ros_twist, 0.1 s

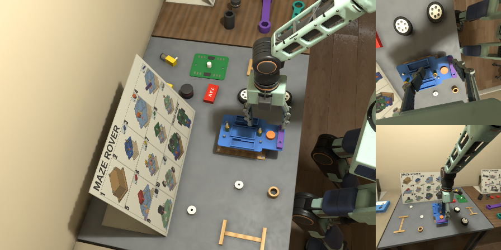R 354 119 106, -8 -2 -100, -97 -21 8, 84. Base. Camera 218 757 1140, 28 -44 -85, -90 -42 -8

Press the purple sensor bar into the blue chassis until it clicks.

twist: {linear: {x: -0.063, y: -0.021, z: 0.011}, angular: {x: 0.04, y: -0.11, z: 0.00}}
gripper: {position: 0.059}
cmd_vel: {linear: {x: 0.000, y: 0.000}, angular: {z: 0.00}}
